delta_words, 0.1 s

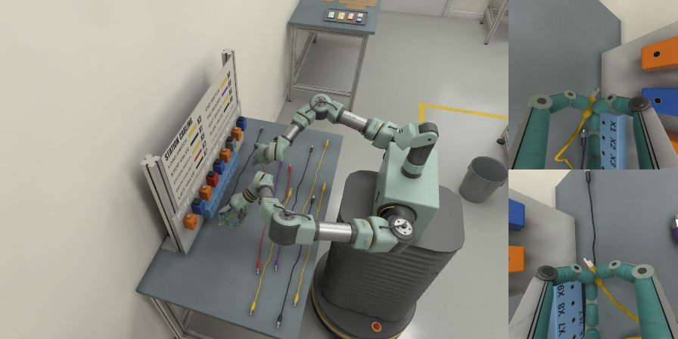R -27 1212 1171, -35 71 61, 34 71 -62, 8, tips 0 -6 129, 12 6 134, -16 6 133. L -164 1188 785, -68 69 -25, -64 -72 -27, 10, tips 0 7 131, 14 -7 133, -15 -7 132. Base. Camera 1299, -3 75 67, 100 3 0

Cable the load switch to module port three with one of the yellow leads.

R left 14 up 7 near 64 ccw 13 tipleft 1 close 8t500501500i490495493m510497494 L right 5 up 32 near 15 cw 12 tipleft 1 close 10t500498499i489505492m510503494 B500500500
